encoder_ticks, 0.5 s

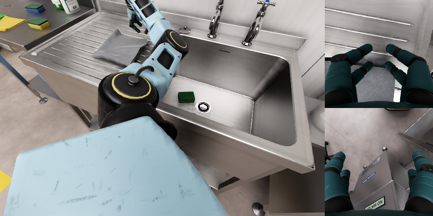R joints 145 54 -126 110 -59 91 136, 418 -242 1033, 0 0 -100, 0 100 0, 112, tips 19 -66 131, 19 66 131, -19 66 131, -19 -66 131. L joints 70 45 73 69 138 94 -136, 245 815 957, 27 39 -88, 82 -58 0, 22, tips 18 20 131, 19 -19 131, -19 -19 131, -19 19 131. Torso joints 610. Camera 78 71 1302, 20 56 -80, 94 -34 0
3693,2663,612,3297,1376,3082,3596,112,19,-66,131,19,66,131,-19,66,131,-19,-66,131,2844,2557,2876,2834,3620,3118,498,22,18,20,131,19,-19,131,-19,-19,131,-19,19,131,610

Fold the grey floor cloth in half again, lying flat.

3693,2663,612,3297,1376,3082,3596,112,19,-66,131,19,66,131,-19,66,131,-19,-66,131,2832,2554,2896,2832,3622,3103,494,27,18,21,131,19,-21,131,-19,-21,131,-19,22,131,610
